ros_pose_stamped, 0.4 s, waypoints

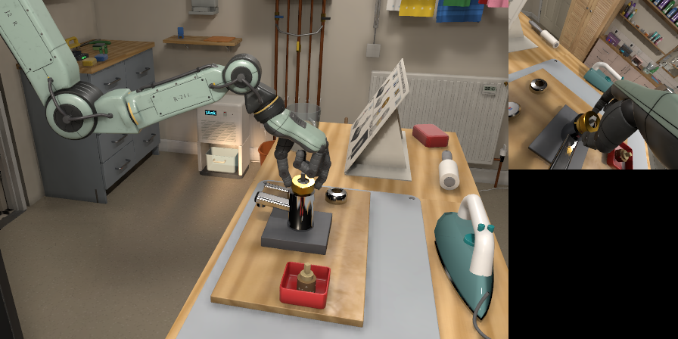R 680 -49 154, 0 1 -100, 97 -23 0, 25, tips 19 27 148, 20 89 150, 8 54 75, -13 52 67. Base. Camera 522 -963 607, 6 91 -42, 100 -6 0
pose: {position: {x: 0.6802, y: -0.0493, z: 0.1536}, orientation: {x: -0.783, y: -0.622, z: -0.003, w: 0.003}}
gripper: {position: 0.0255}
thumb: {thumb_x: 0.0190, thumb_y: 0.0269, thumb_z: 0.1481}
index: {index_x: 0.0197, index_y: 0.0892, index_z: 0.1497}
middle: {middle_x: 0.0081, middle_y: 0.0538, middle_z: 0.0754}
ring: {ring_x: -0.0134, ring_y: 0.0518, ring_z: 0.0669}
base: {forward: 0.0000, left: 0.0000, turn_left: 0.000}

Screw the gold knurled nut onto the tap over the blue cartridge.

pose: {position: {x: 0.6822, y: -0.0491, z: 0.1514}, orientation: {x: -0.916, y: -0.402, z: 0.002, w: 0.001}}
gripper: {position: 0.0103}
thumb: {thumb_x: 0.0220, thumb_y: 0.0425, thumb_z: 0.1450}
index: {index_x: 0.0210, index_y: 0.0758, index_z: 0.1477}
middle: {middle_x: 0.0081, middle_y: 0.0539, middle_z: 0.0753}
ring: {ring_x: -0.0134, ring_y: 0.0521, ring_z: 0.0670}
base: {forward: 0.0001, left: 0.0000, turn_left: 0.000}
